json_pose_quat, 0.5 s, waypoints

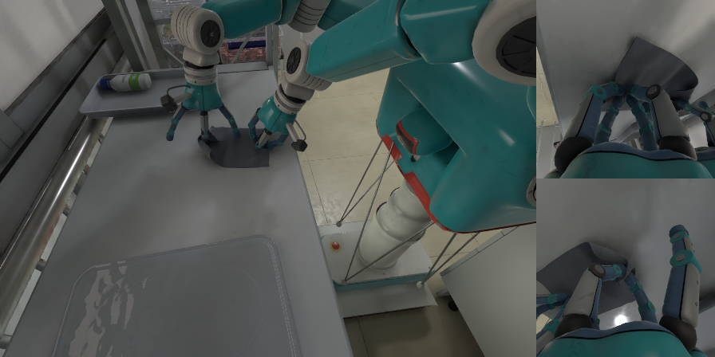R 622 -49 956, 15 15 -98, 14 -98 -13, 0, tips 0 -8 121, 75 0 122, 0 4 119, -75 0 122. L 496 -32 937, 42 -18 -89, 42 91 1, 9, tips 0 11 123, 11 0 123, 0 -11 123, -10 0 123. Camera 523 410 1328, -6 -64 -77, -99 12 -2
{"right": {"position": [0.622, -0.049, 0.956], "rotation": [0.071, -0.992, -0.065, -0.078], "gripper": 0.000, "thumb": [0.000, -0.008, 0.121], "index": [0.075, 0.000, 0.122], "middle": [0.000, 0.004, 0.119], "ring": [-0.075, 0.000, 0.122]}, "left": {"position": [0.496, -0.032, 0.937], "rotation": [0.232, 0.211, 0.949, -0.044], "gripper": 0.009, "thumb": [0.000, 0.011, 0.123], "index": [0.011, 0.000, 0.123], "middle": [0.000, -0.011, 0.123], "ring": [-0.010, 0.000, 0.123]}}

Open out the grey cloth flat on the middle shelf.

{"right": {"thumb": [0.000, 0.003, 0.114], "middle": [0.000, -0.009, 0.110], "ring": [-0.076, 0.000, 0.122]}, "left": {"position": [0.482, -0.031, 0.934], "ring": [-0.011, 0.000, 0.123]}}
